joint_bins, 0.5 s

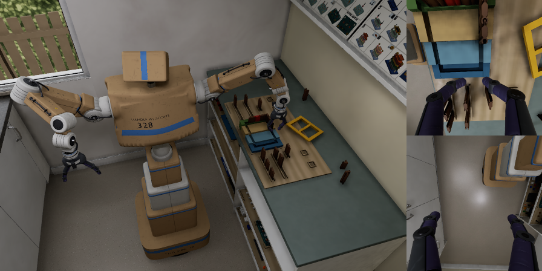R joints -8 133 17 136 -60 31 65, 255 -380 269, 0 0 -100, 0 100 0, 126, tips 0 -74 146, 0 74 147. L joints -29 135 -74 105 19 24 19, 103 651 136, 0 0 -100, 1 100 0, 30, tips 0 24 146, 0 -23 146. Torso joints 585. Base. Camera 1193 -68 1390, -67 18 -72, 27 96 -1

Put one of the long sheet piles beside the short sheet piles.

128 128 128 129 128 128 128 255 128 128 128 128 128 128 108 140 194 121 96 132 164 60 128 128 128 128 128 128 128 128 128 128
